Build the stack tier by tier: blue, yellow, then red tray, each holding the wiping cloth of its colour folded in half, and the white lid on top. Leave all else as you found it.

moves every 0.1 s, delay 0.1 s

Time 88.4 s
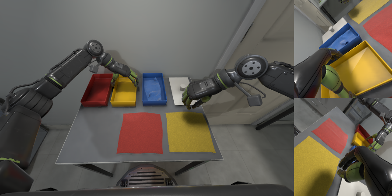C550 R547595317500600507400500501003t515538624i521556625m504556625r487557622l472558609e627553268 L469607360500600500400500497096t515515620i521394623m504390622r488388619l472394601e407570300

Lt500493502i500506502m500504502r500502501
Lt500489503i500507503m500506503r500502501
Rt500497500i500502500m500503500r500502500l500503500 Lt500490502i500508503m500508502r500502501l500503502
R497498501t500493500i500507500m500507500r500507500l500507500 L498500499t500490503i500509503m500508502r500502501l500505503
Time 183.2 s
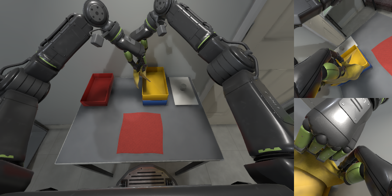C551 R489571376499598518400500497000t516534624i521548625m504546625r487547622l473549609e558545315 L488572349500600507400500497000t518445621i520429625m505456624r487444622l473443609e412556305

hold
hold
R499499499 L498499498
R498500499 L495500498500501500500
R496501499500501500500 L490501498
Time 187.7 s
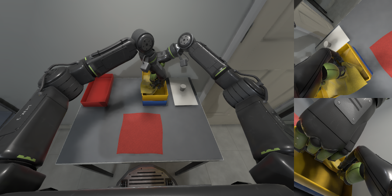C551 R508598376481597517402481497000t516534624i521548625m504546625r487547622l473549609e579568309 L507597349470595506405470497000t517445621i520429625m505456624r487444622l473443609e435559311

R503504499 L503503499
L501501499500500501500
R499500499500500500500
hold
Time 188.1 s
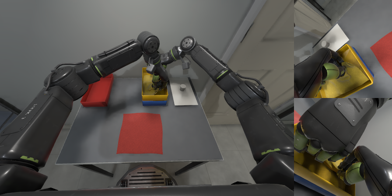C551 R510600376479596517402479497000t516534624i521548625m504546625r487547622l473549609e581570308 L508599349466594506406466497000t517445621i520429625m505456624r487444622l473443609e438558311

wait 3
R499498499
R498498499 L498499499
hold
hold
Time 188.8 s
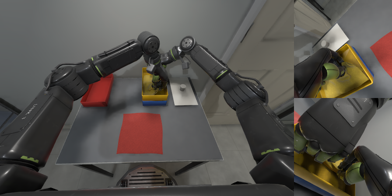C551 R510600376479596516402479497000t516534624i521548625m504546625r487547622l473549609e580570308 L508599349466594506406466497000t517445621i520429625m505456624r487444622l473443609e438558311

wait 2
R500499499 L501500499
R501499500 L502500499
R503500501 L502499500
R503499501 L502499501
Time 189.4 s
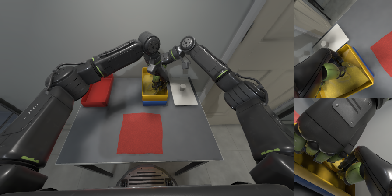C551 R510600376479596516402479497000t516534624i521548625m504546625r487547622l473549609e580570308 L509599349466594506406466497000t517445621i520429625m505456624r487444622l473443609e439559311

L502499500
hold
hold
L499499499
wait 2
Rt501513496i499492497m500498499r500501500l499501500 Lt499496498m500500499
Rt500506498i500502500m499506500r500507500l500505500 Lt498508502i501505500m499492501r500496500l499496500
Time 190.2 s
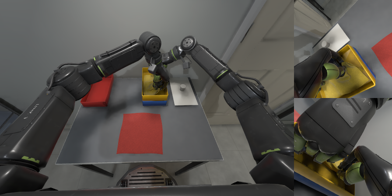C551 R511600376479596516402479497000t516534624i521548625m504546625r487547622l473549609e580570308 L510599349466594506406466497000t517445621i520429625m505456624r487444622l473443609e440558311

Rt499497501i500513501m500513501r500518502l499513501 Lt498521503m499483502r500492500l499491500
Rt499494501i499513500m500516501r500520502l500515500 Lt499521503m500480503r500492499l500491500
Rt500492501i499516500m500511500r501512500l500510500 Lt499519502m500485502r500493500l500493500
Rt500495501i500510500m500508500r501504498l501506499 Lt499512501i500501501m500493500r500496500
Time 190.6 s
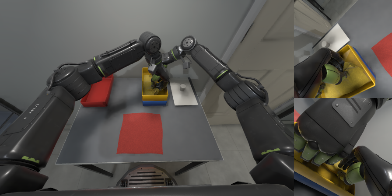C551 R511600377479596516402479497012t515531624i521558625m504560626r487565624l472562610e580570308 L510599349466594506406466497012t516463624i521434625m504438626r487437621l472434609e440558311

Rt500498500i500505500l500504500 Lt499506500l500499500
Rr500500499
Rl500502500
hold
hold
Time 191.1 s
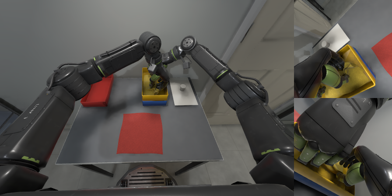C551 R511600376479596516402479497022t515528624i521565625m504565626r488566622l472568609e580570308 L510599349466594506406466497022t515472624i521435626m504434625r487434622l472432609e440558311

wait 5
R500495499 L500495499501500499500
R501490499500500499500e501492502 L500491499
R501485498500500497500e501488503 L500486499500500497500
R501483497500501496500e500488503 L500483498500500496500
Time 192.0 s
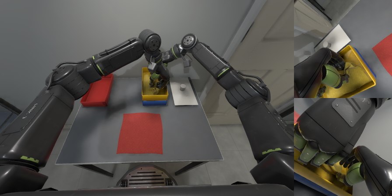C551 R511597376480597516402480497022t515528624i521565625m504565626r488566622l472568609e581568309 L510597349467594506406467497022t515472624i521435626m504434625r487434622l472432609e440557311

R499483498501501495500e497487503 L499481498500500494500
R498484499501500494500e494485505 L498483498500500493500
R497485498500499493500 L497486498500500492500
R497487498500500493500 L497488498500500491500
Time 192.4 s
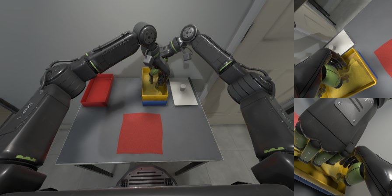C551 R512591376488598517401488497022t515528624i521565625m504565626r488566622l472568609e580562310 L510590349476597506403476497022t515472624i521435626m504434625r487434622l472432609e437556311

R496487498501500493500 L497489499501500491500
R496491498500500494500 L497492498501500493500
R497494498500500495500 L497495498500500495500
R498497498500500497500 L498497498500500496500
